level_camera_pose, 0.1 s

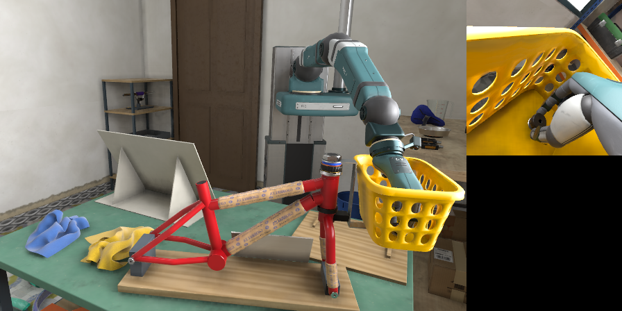R 335 298 609, 0 100 0, 3 0 -100, 9, tips 11 29 125, 18 61 125, 7 44 70. Base. Camera 1234, 0 26 97, 100 -2 0
R584575402500600500503500400009t500500500i500500500m500500500 B500500500

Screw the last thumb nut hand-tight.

R584575402500600500503500400000t507507497i499495498
